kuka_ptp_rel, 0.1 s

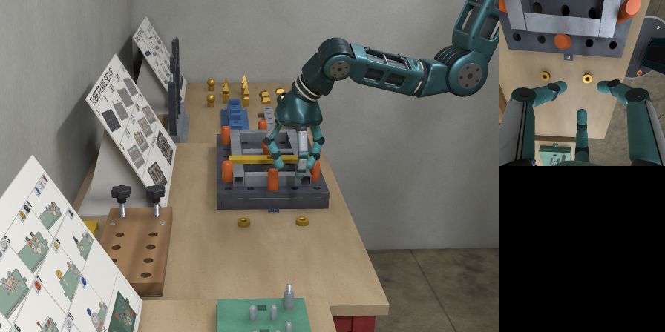R joints -10 12 93 -22 -71 -144, 509 36 87, 1 2 -100, -90 43 0, 56, tips 0 -36 152, 31 18 153, -31 18 152. Torso joints 837. Base. Camera 662 1305 599, -4 -93 -37, -100 4 1

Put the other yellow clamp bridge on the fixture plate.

PTP_REL {A1 -4.01, A2 0.15, A3 -0.32, A4 -2.04, A5 -1.22, A6 2.71}
GRIP(56.3)
